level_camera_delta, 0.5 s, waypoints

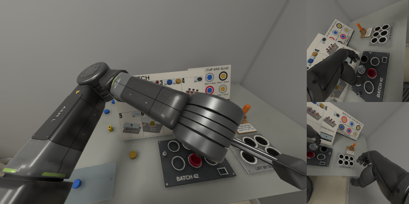R 356 159 43, 0 100 0, 29 0 96, 60, tips 15 10 124, 21 85 126, 4 85 125, -12 85 122, -27 83 111. L 145 314 159, 0 100 0, -64 0 -77, 60, tips 15 -9 124, 24 -84 126, 6 -84 126, -10 -40 66, -21 -39 59. Base. Camera 463, -3 65 76, 100 5 0

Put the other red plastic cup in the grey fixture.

R500500499500500500499t500500500i500500500m500500500r500500500l499503498 L452396519500489501500t500501500m500500500r500500500l500500500 B500500500
